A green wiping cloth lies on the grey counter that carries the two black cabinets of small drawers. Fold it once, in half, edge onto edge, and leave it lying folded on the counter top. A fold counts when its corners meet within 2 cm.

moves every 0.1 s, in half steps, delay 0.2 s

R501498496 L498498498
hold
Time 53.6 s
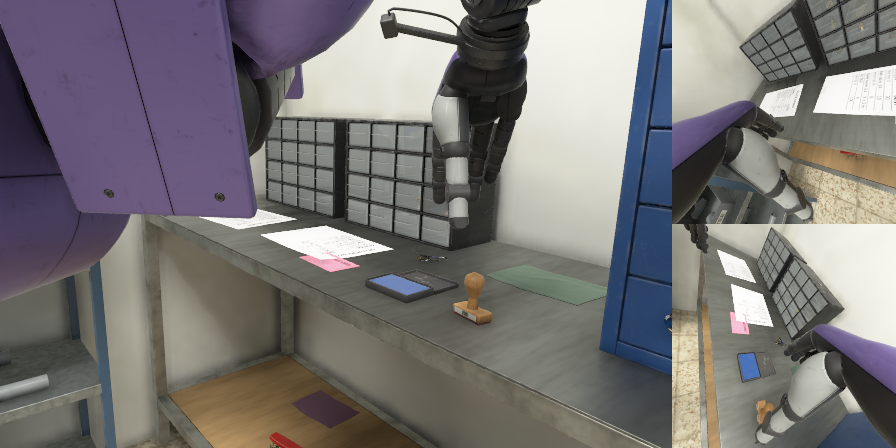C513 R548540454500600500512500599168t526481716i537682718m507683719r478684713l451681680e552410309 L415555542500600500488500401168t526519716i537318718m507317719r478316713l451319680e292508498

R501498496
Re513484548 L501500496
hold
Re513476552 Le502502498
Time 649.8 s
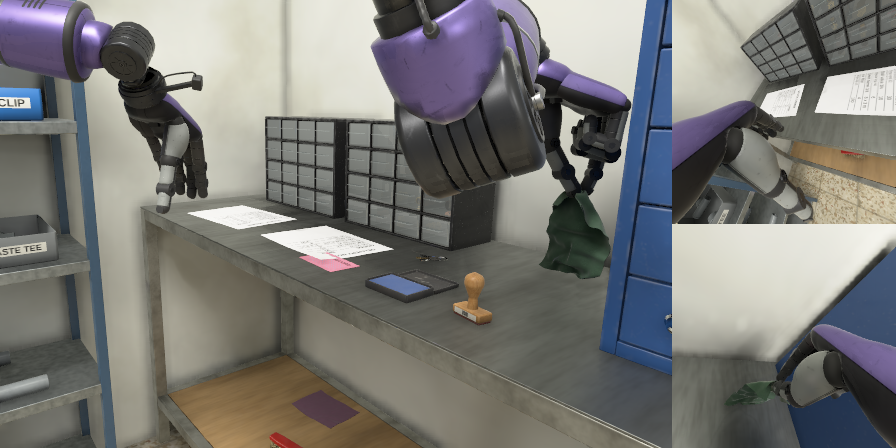C513 R615537488517599501599483502000t527570716i529595718m512579610r482575598l461574589e532508371 L414554542500600500488500401168t526519716i537318718m507317719r478316713l451319680e291457479

hold
hold
hold
hold
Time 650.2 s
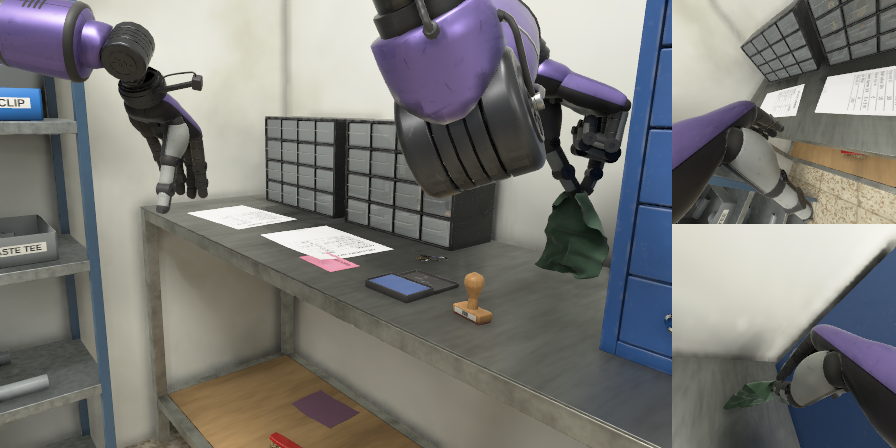C513 R615537488517599501599483502000t527570716i529595718m512579610r482575598l461574589e532508372 L414554542500600500488500401168t526519716i537318718m507317719r478316713l451319680e291457479

hold
hold
hold
hold
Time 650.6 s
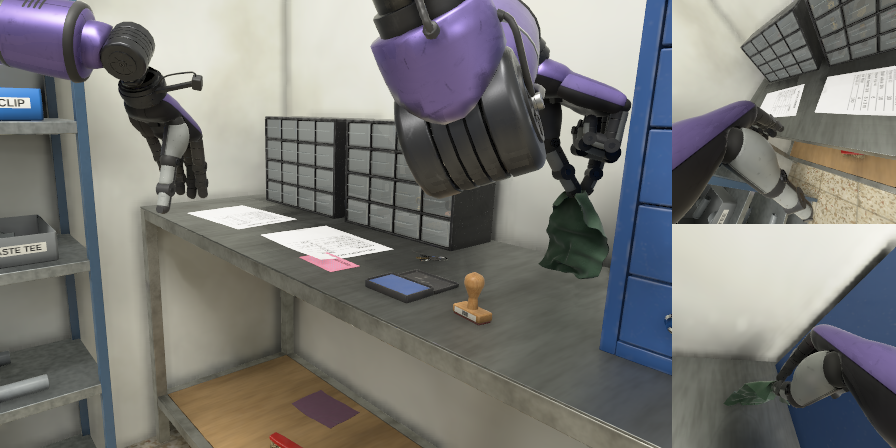C513 R615537488517599501599483502000t527570716i529595718m512579610r482575598l461574589e532508372 L414554542500600500488500401168t526519716i537318718m507317719r478316713l451319680e291457479

hold
hold
hold
hold
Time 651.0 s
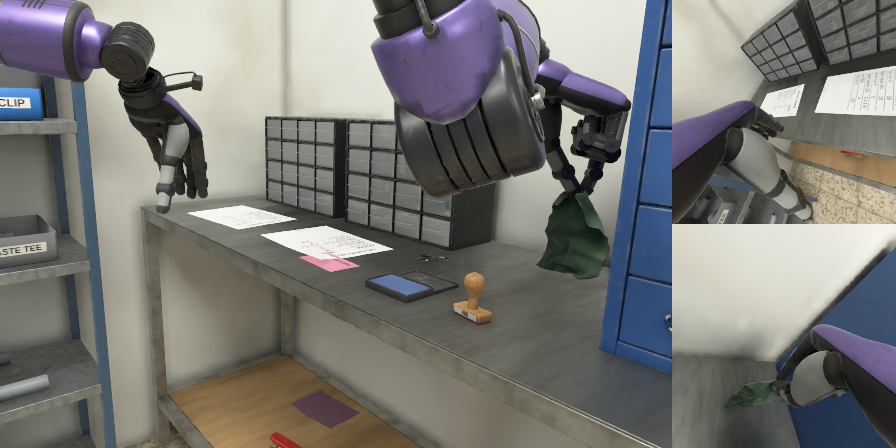C513 R615537488517599501599483502000t527570716i529595718m512579610r482575598l461574589e532508372 L414554542500600500488500401168t526519716i537318718m507317719r478316713l451319680e291457479

hold
hold
hold
hold
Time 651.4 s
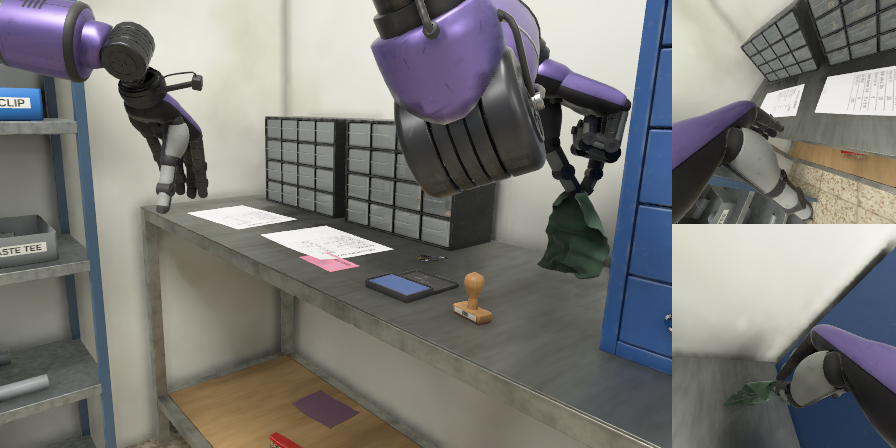C513 R615537488517599501599483502000t527570716i529595718m512579610r482575598l461574589e532508372 L414554542500600500488500401168t526519716i537318718m507317719r478316713l451319680e291457479

hold
hold
hold
hold
hold
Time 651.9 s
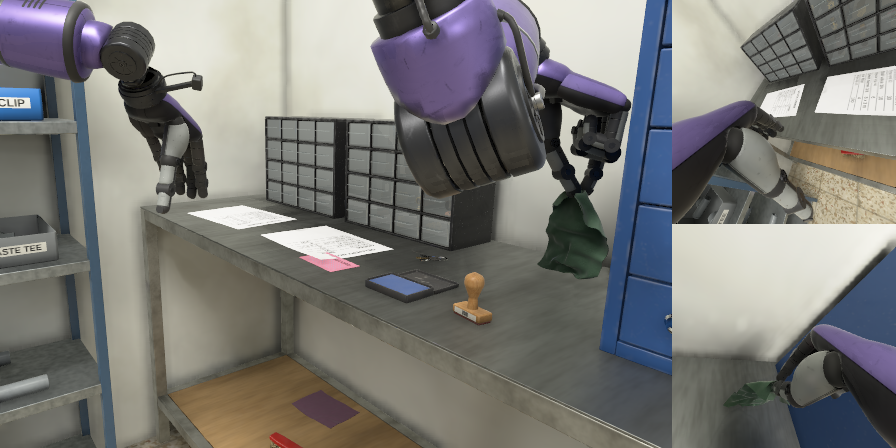C513 R615537488517599501599483502000t527570716i529595718m512579610r482575598l461574589e532508372 L414554542500600500488500401168t526519716i537318718m507317719r478316713l451319680e291457479

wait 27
R501498496500504498500
R501496496500508498500
R499496496500512498500
R501494494498514498500e501488549
R503494494498514498500
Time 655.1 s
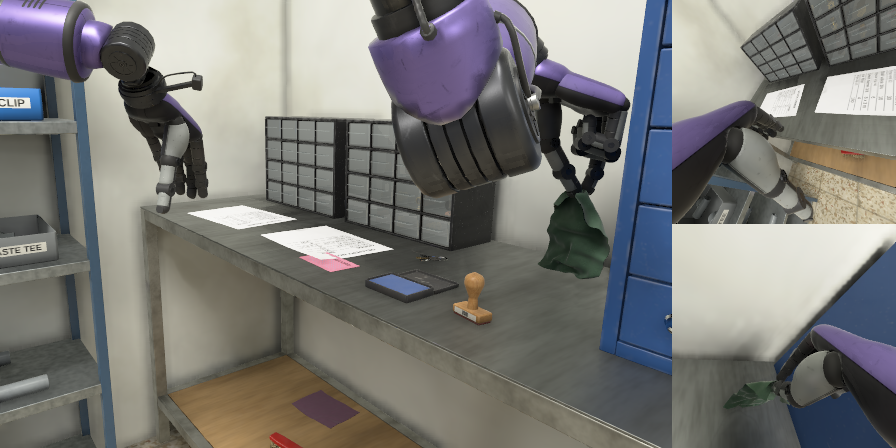C513 R615537488518598501598482498000t527570716i529595718m512579610r482575598l461574589e532508372 L414554542500600500488500401168t526519716i537318718m507317719r478316713l451319680e291457479

R503492492498514498500
R503494494498516500500
R503494494498516500500i503482493
R503496494498514498500
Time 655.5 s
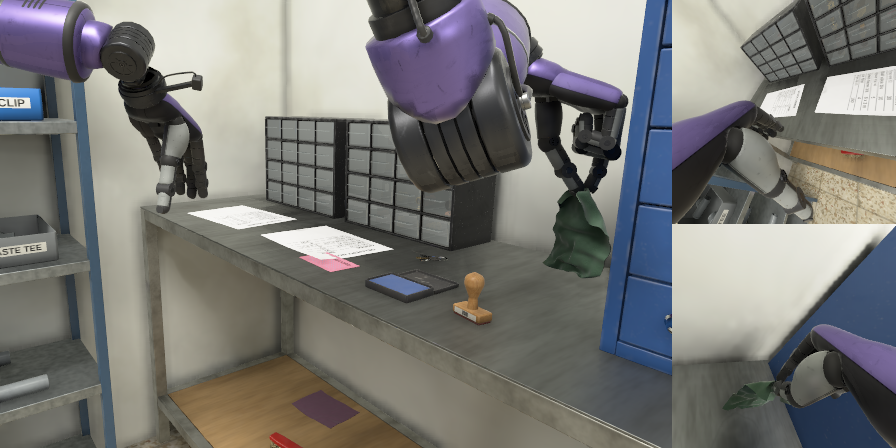C513 R616536486519598498597481488000t527570716i529595718m512579610r482575598l461574589e531507377 L414554542500600500488500401168t526519716i537318718m507317719r478316713l451319680e291457479

R501498492498514498500
R501498492500514498500
R503496494498512498500
R503500496498508500500
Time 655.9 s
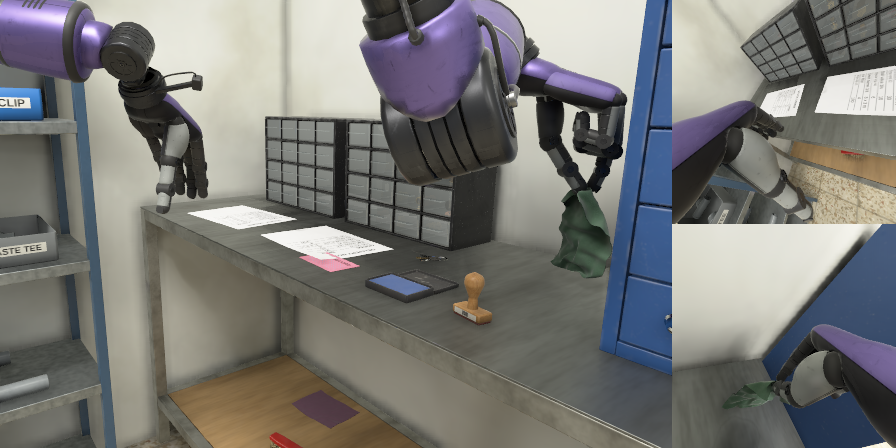C513 R617535485520598496595479477000t527570716i529595718m512579610r482575598l461574589e530506382 L414554542500600500488500401168t526519716i537318718m507317719r478316713l451319680e291457479

R503498496
R501498496500502500500
hold
hold
